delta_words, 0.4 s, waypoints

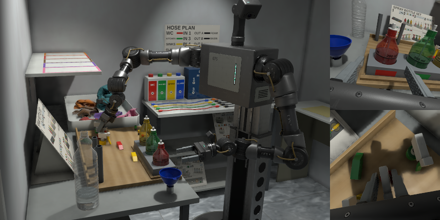R -347 622 1689, -49 87 10, 20 0 98, 28. L 88 604 1325, -97 14 -19, -20 1 98, 88. Base. Camera 695, 1 29 96, 100 -2 0

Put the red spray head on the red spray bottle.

R right 0 tipaway 0 close 28 L tipaway 0 B500500500
